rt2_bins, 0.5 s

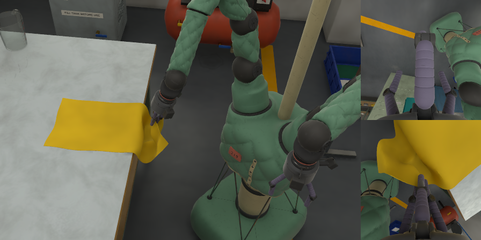R 410 -284 857, 22 -23 -95, 66 -68 31, 5. L 369 302 1046, 0 0 -100, 0 -100 0, 102. Camera 1048 569 2027, -46 -50 -73, -77 64 4

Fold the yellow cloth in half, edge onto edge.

0 140 116 150 146 146 129 238 128 128 128 128 128 128 0
